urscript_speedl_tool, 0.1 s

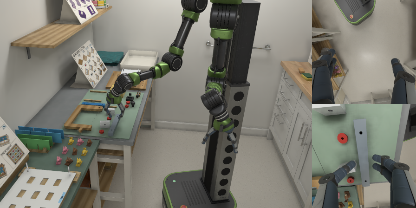R -220 876 1529, 3 100 0, 100 -3 -9, 40, tips 0 -29 146, 12 28 147, -12 28 147. L 317 781 1115, -1 100 6, 89 4 -46, 126, tips 0 75 145, 12 -74 147, -12 -74 147. Base. Camera 949, 1 46 89, 100 -3 0

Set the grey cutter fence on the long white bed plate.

speedl(in_tool([0.002, -0.004, 0.093, 0.00, 0.00, 0.04]), a=5) # right
rq_move(174) # right
set_thumb([0.000, 0.000, 0.000]) # right
set_index([0.000, 0.000, 0.000]) # right
set_middle([0.000, 0.000, 0.000]) # right
speedl(in_tool([0.000, 0.000, 0.000, 0.00, 0.00, 0.00]), a=5) # left
rq_move(0) # left
set_thumb([0.000, 0.000, 0.000]) # left
set_index([0.000, 0.000, 0.000]) # left
set_middle([0.000, 0.000, 0.000]) # left
set_base([0.000, 0.000, 0.00])
